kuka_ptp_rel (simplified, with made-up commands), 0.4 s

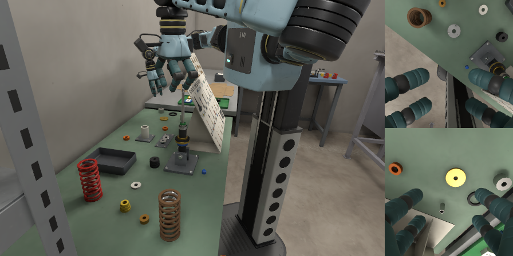R joints 114 94 -128 95 -92 86 -90, 339 -527 184, -18 1 -98, 3 -100 -1, 58, tips 19 -37 131, 19 37 131, -19 37 131, -19 -38 131. L joints 102 58 -84 117 -75 101 -17, 398 202 376, -4 -2 -100, 20 -98 1, 37, tips 19 26 111, 19 -26 111, -19 -26 111, -19 26 111. Torso joints 746. Base. Camera 522 731 511, -29 -87 -40, -95 30 3

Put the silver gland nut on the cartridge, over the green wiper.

R: PTP_REL {A1 -14.61, A2 -9.74, A3 -1.91, A4 -20.70, A5 9.59, A6 -12.37, A7 -21.47}
R: GRIP(58.7)
L: PTP_REL {A1 0.29, A2 5.36, A3 1.86, A4 -0.22, A5 -1.01, A6 2.10, A7 -5.45}
L: GRIP(36.8)
SET_torso({t1 -1.6})
